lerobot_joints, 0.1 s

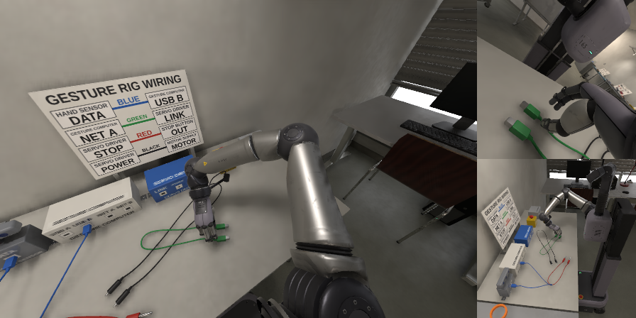R joints 115 35 49 101 153 84 68, 339 -81 54, -23 -5 -97, -88 43 19, 25, tips 12 20 105, 20 58 105, 5 58 105, -8 34 55. Torso joints 680. Base. Camera 122 -44 558, 62 -37 -69, -51 -86 0
{"j1.pos": 114.7, "j2.pos": 34.6, "j3.pos": 49.1, "j4.pos": 101.4, "j5.pos": 152.6, "j6.pos": 83.7, "j7.pos": 68.3, "grip.pos": 31, "thumb_x.pos": 12.3, "thumb_y.pos": 20.2, "thumb_z.pos": 104.6, "index_x.pos": 20.3, "index_y.pos": 57.9, "index_z.pos": 104.9, "middle_x.pos": 5.2, "middle_y.pos": 58.3, "middle_z.pos": 105.1, "ring_x.pos": -8.4, "ring_y.pos": 33.8, "ring_z.pos": 55.3, "t1.pos": 680.3, "forward.pos": 0.0, "left.pos": 0.0, "turn_left.pos": 0.0}

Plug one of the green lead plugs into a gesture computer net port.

{"j1.pos": 114.4, "j2.pos": 35.0, "j3.pos": 48.8, "j4.pos": 101.9, "j5.pos": 152.0, "j6.pos": 83.2, "j7.pos": 67.7, "grip.pos": 31, "thumb_x.pos": 12.5, "thumb_y.pos": 20.1, "thumb_z.pos": 104.6, "index_x.pos": 20.2, "index_y.pos": 58.0, "index_z.pos": 104.9, "middle_x.pos": 5.2, "middle_y.pos": 58.4, "middle_z.pos": 105.0, "ring_x.pos": -8.4, "ring_y.pos": 33.9, "ring_z.pos": 54.8, "t1.pos": 680.3, "forward.pos": -0.1, "left.pos": -0.1, "turn_left.pos": 0.0}
